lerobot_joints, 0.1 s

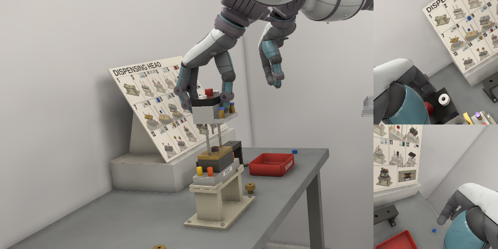R joints 147 22 -94 93 77 -111 113, 794 -31 260, -1 -1 -100, 64 -77 0, 41, tips 22 16 147, 21 101 150, 9 54 93. L joints 3 135 36 107 90 -53 64, 792 283 254, 1 0 -100, -99 -17 -1, 44, tips 22 -25 153, 29 -90 154, 5 -90 154. Torso joints 279. Camera 199 1113 404, 61 -77 -18, -79 -60 -11
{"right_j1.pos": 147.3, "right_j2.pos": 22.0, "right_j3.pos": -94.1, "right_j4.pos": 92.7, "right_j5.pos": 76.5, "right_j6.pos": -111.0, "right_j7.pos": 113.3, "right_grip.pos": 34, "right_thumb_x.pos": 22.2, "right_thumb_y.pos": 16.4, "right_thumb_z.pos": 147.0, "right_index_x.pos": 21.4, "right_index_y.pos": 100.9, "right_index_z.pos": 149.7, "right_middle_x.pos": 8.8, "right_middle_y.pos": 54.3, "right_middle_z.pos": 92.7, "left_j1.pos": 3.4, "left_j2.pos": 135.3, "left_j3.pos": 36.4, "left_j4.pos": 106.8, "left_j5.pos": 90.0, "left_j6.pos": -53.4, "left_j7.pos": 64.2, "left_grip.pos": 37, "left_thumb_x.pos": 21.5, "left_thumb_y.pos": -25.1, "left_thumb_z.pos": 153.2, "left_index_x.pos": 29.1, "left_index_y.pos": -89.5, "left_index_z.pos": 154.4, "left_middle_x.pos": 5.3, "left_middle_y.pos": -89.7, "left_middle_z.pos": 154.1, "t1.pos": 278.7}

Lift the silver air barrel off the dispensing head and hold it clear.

{"right_j1.pos": 147.3, "right_j2.pos": 22.0, "right_j3.pos": -94.1, "right_j4.pos": 92.8, "right_j5.pos": 76.6, "right_j6.pos": -111.0, "right_j7.pos": 113.3, "right_grip.pos": 33, "right_thumb_x.pos": 22.1, "right_thumb_y.pos": 16.1, "right_thumb_z.pos": 149.2, "right_index_x.pos": 21.9, "right_index_y.pos": 97.9, "right_index_z.pos": 147.3, "right_middle_x.pos": 8.8, "right_middle_y.pos": 54.7, "right_middle_z.pos": 92.2, "left_j1.pos": 4.6, "left_j2.pos": 135.5, "left_j3.pos": 37.2, "left_j4.pos": 105.7, "left_j5.pos": 92.3, "left_j6.pos": -54.9, "left_j7.pos": 62.3, "left_grip.pos": 25, "left_thumb_x.pos": 23.6, "left_thumb_y.pos": -51.3, "left_thumb_z.pos": 147.0, "left_index_x.pos": 29.0, "left_index_y.pos": -71.9, "left_index_z.pos": 150.4, "left_middle_x.pos": 5.7, "left_middle_y.pos": -80.4, "left_middle_z.pos": 151.3, "t1.pos": 278.8}
